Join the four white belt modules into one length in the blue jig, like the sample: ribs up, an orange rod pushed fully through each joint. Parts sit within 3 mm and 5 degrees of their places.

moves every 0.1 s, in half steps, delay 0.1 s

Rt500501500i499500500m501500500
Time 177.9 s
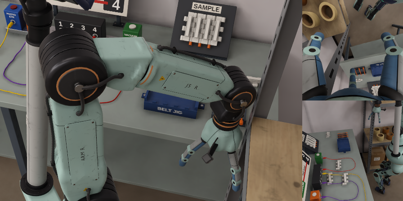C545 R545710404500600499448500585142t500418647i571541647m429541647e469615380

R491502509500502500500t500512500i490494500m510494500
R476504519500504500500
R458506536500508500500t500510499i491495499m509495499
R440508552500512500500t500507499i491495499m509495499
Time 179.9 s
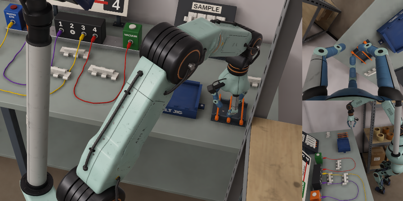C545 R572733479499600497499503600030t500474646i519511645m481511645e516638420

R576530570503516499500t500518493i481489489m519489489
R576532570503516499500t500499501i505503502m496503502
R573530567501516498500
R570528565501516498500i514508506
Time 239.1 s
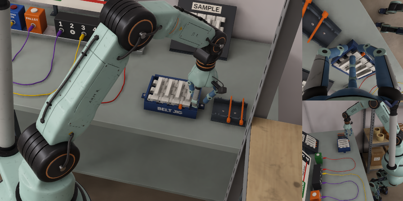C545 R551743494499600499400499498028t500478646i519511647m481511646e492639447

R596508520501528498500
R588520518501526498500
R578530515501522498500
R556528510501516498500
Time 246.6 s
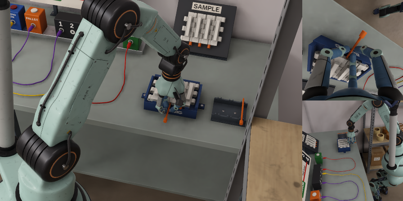C545 R521753492500600502403499523019t500480646i516509646m488508645e479630444

Rm489505503
Rm488505503
R499502502m488505503
R498500499m487506504
R498494492500498500500m487506504
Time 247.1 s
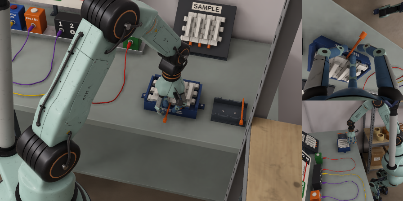C545 R521753492500600502403499522025t500478646i519511647m485509644e479630444

R494482481498492499500m487506504
R489478469498482499500m490504503
R480484457498472499500m499500501
R476494451500466500500m507497499
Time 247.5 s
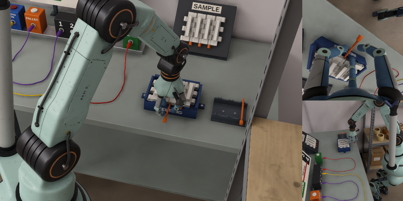C545 R519749487500600501401500513035t500478646i519511647m472515649e475626439

R476498448498462499500m508496498
R476506451498462499500m506497498
R479516455497462501500
R487520473497466501500
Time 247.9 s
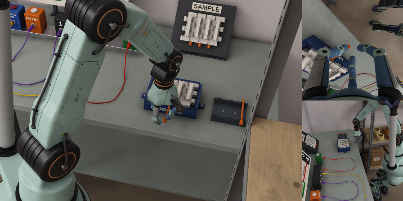C545 R513750475500600501402500481029t500478646i519511647m480511647e472623433

R496522498498476499500m501500500
R504516518498486499500
R506506531
R510498537
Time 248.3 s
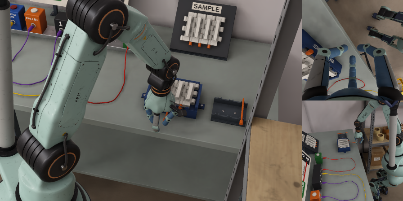C545 R513754476500600499405500469028t500478646i519511647m481511647e474625436

R511498538
R510498540
R510498540
R510498540
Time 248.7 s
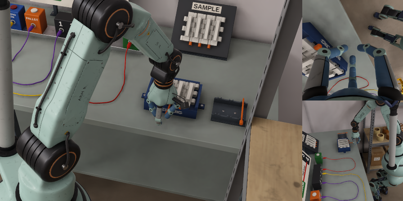C545 R515753484500600499405500469028t500478646i519511647m481511647e476627441

R508498536
R507500529
R507500522
R504500514
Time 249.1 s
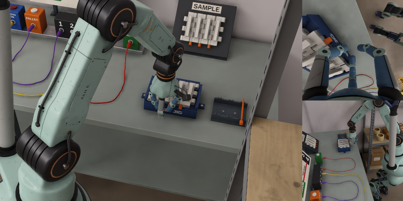C545 R517753492500600499405500470028t500478646i519511647m481511647e478630444

hold
Rt500499501
hold
hold
R498484495
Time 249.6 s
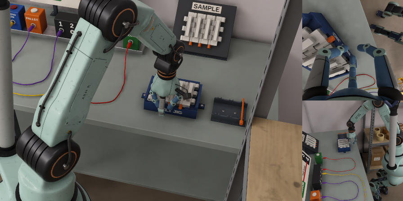C545 R517753492500600499405500470028t500479646i519511647m481511647e478630445

R501468489502500501500
R527456492502508501500
R559452500500516500500
R587468508500522500500
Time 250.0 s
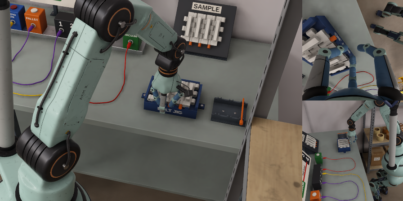C545 R523744491500600500403500475028t500478647i519511647m481511647e477628441

R602490509500522500500
R611500510498522499500
R611502510498522499500
R611502510500522500500
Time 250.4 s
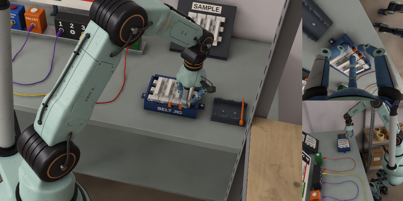C545 R543743493500600499401500490028t500478647i519511647m481511647e489636446

R611502510501522498500
R609504509501522498500
R609508509501524498500
R603520508501522498500
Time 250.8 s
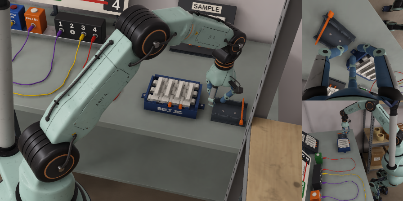C545 R567743495499600500400499507028t500478647i519511647m481511647e503651450

R591530508501520498500
R567528506499514497500
R543520505499510497500
R521510502
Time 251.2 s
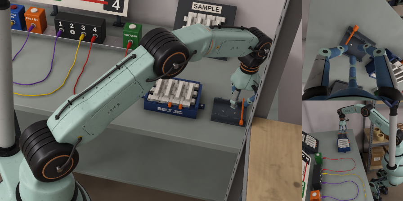C545 R584748497500600499402500520028t500478647i519511647m481511647e513667453

hold
hold
hold
R500512500
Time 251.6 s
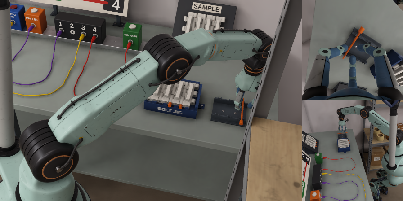C545 R586749497500600499402500521028t500478647i519511647m481511647e513668453

R501524498
R499532497
R499530497
R500526500
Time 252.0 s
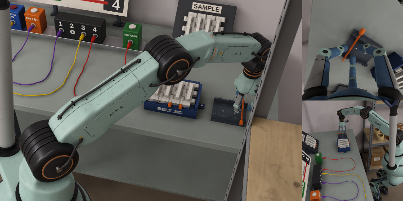C545 R586754497500600499402500521028t500478647i519511647m481511647e514669454

R500520500
R500510500
hold
R500500500
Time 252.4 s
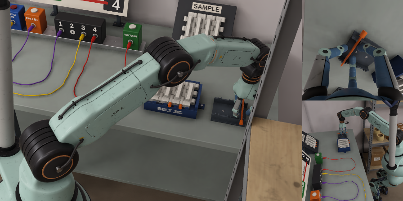C545 R586758497500600499402500521028t500478647i519511647m481511647e514670454

hold
Rt500507500i495497500m505497500
Rt500504499i498499499m502499499
Rt500505498i493496497m506496497
Rt500505500i496497500m504498500
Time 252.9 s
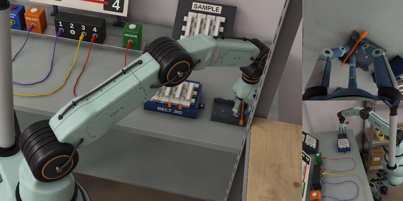C545 R586758497500600499402501521019t500483646i516509646m484509645e514670454

Rt500503501i497499501m505497501
Rt500503501i498499502m501499502
Rt500504500i496498500m504498500
Rt500503499i497498499m503498499
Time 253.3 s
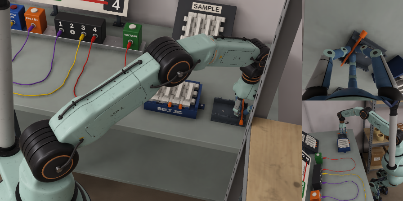C545 R586758497500600499402501521011t500487647i512507647m488507647e514670454

Rt500506497i493496496m507496496
Rt500507496i493495495m507495495
Rt500507497i493495496m507495496
hold
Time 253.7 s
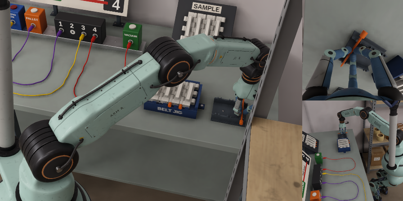C545 R586758497500600499402501521005t500488646i508506645m492506645e514670454

R500498500
R500482500
R498460499
R486440497
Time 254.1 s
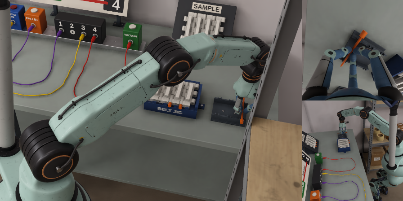C545 R586754497501600499402501521004t500488647i507506645m493506645e514668453

R465432493
R437448486
R413474480499502502500
R399492477
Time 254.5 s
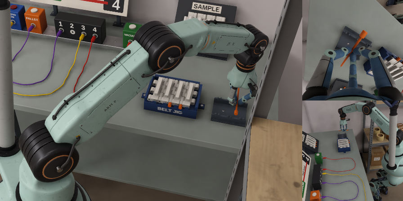C545 R573743494501600499402501522004t500488647i507506645m493506645e504652450

R396498478
R396500478
R399500477
R397500476
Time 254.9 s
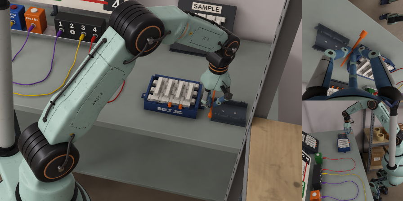C545 R551743489501600499402501522004t500488647i507506645m493506645e491637444

R397500476
R399498477499502502500
R398498479
R396500478
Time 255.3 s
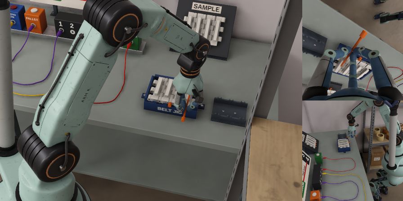C545 R529743484501600499403501523004t500488647i507506645m493506645e478627438

R399504477
R415520481
R433536489
R465540497
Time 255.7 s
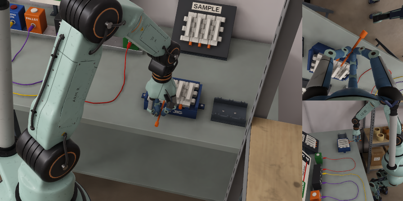C545 R510747480501600499403501522004t500488647i507506645m493506645e470623434

R490534501
R499522502
hold
hold
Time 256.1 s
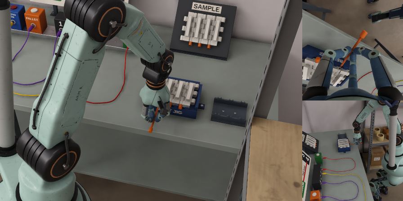C545 R508752480500600499403500522004t500488647i507506645m493506645e472624437

hold
R502500508
R503502515502500501500
R504504518
R505502516499500502500
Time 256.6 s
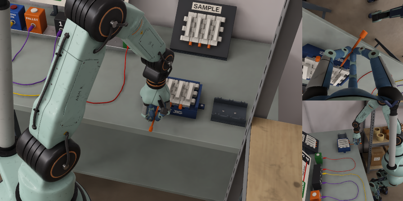C545 R509752482500600500403500522004t500488647i507506645m493506645e473625438

R505500516
R504500518
R504500522
R505500525
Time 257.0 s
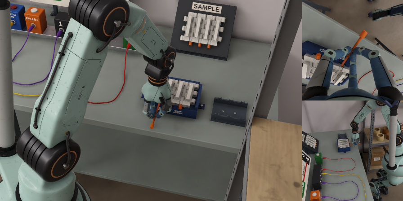C545 R510753486499600499403499522004t500488647i507506645m493506645e474626440

R507500529
R509500530
R507500529
R505500525
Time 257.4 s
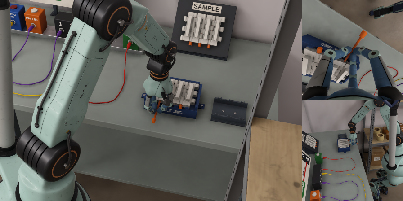C545 R511753492499600499403499522004t500488647i507506645m493506645e476629444

R503500515
hold
hold
hold
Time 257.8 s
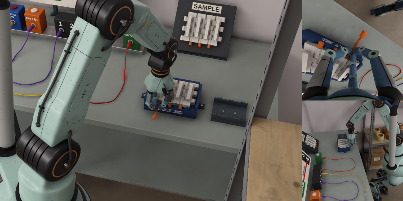C545 R512753495499600499403499522004t500488647i507506645m493506645e476629445

Rt500505497i498497498m503497498
R501500498t500499499i503500500m497500500
R500498496t500492500i510504502m490504502
R498496492t500491500i511505502m489505502
R495486484500494500500t500492500i510505502m490505502
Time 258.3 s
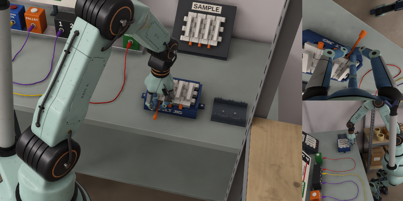C545 R512752494499600499403499522014t500483646i512508646m488508646e476629444

R492476473500488500500t500496500i505503501m495503501
R485480460500478500500t500499500i502501500m498501500
R478490452501468498500
R475498450501462498500
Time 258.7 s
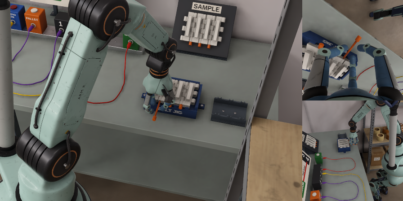C545 R509748486500600500400500506028t500478646i519511647m481511647e471624437

R475502450500462500500
R476512451499462502500
R482520461500464500500
R491522486500470500500
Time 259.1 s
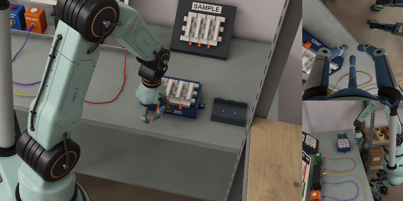C545 R504750477499600500402499481028t500478646i519511646m481511647e468622433

R500518509500480500500
R506510526500490500500
R509502534
R511498542
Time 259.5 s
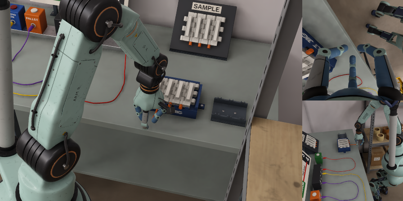C545 R505753480500600500405500469027t500479646i519511646m481511647e471624436

R509498541
R510498540
R510498540
R508498536
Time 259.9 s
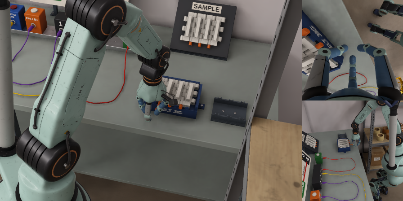C545 R506753488500600500405500469028t500478646i519511646m481511647e473626441

R508500532
R507500524
R504500518
R501500510
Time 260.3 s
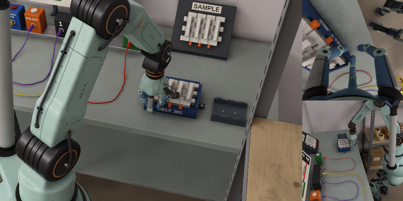C545 R508753494500600500405500469028t500478646i519511646m481511647e474628444

hold
hold
R498486495t500492500i505503500m495503500
R498468487t500491500
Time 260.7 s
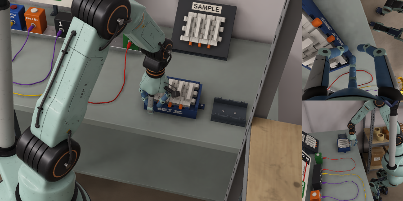C545 R508752494500600500405500469028t500478646i519511646m481511647e474627443

R499440490t500494500
R500416500t500499500
R501410507
R501412510t500501500
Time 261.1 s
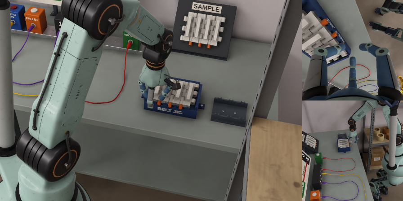C545 R508738493500600501405500469040t500471646i524514647m476514647e468622435

R502434508499500502500
R502458505
R501478503
hold
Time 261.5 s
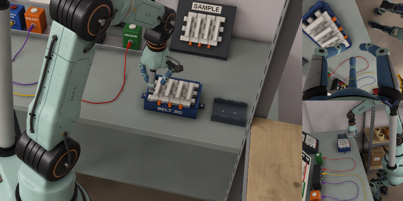C545 R508725495499600500405500469040t500472646i524514647m476514647e465621432

hold
hold
hold
hold
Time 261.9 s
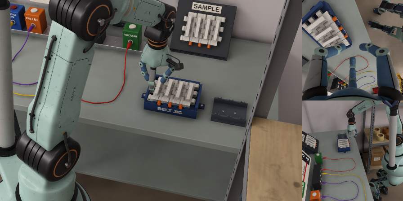C545 R508725495499600500405499469040t500472646i524514647m476514647e465621432

hold
hold
hold
hold
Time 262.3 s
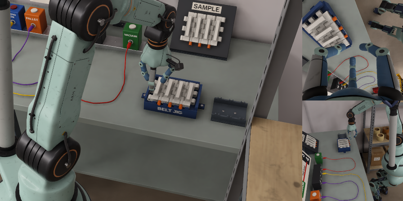C545 R508725495499600500405499469040t500472646i524514647m476514647e465621432

done
